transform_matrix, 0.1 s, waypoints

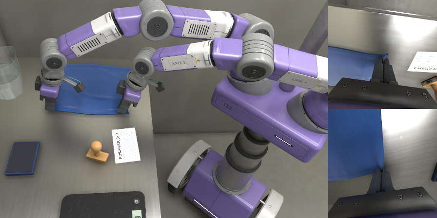R 540 -575 17, 14 -16 -98, 75 66 0, 6. L 382 -395 18, 21 -24 -95, 75 66 0, 6. Camera 843 63 762, -56 -35 -75, -63 77 11
right matrix: -0.643 0.752 0.143 0.540 0.735 0.659 -0.160 -0.575 -0.215 0.002 -0.977 0.017; gripper: 0.006
left matrix: -0.626 0.752 0.206 0.382 0.713 0.659 -0.239 -0.395 -0.316 -0.003 -0.949 0.018; gripper: 0.006

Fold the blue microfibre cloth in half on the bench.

right matrix: -0.640 0.756 0.137 0.540 0.740 0.655 -0.156 -0.575 -0.207 0.001 -0.978 0.013; gripper: 0.003
left matrix: -0.625 0.755 0.200 0.382 0.718 0.656 -0.231 -0.394 -0.305 0.000 -0.952 0.014; gripper: 0.003
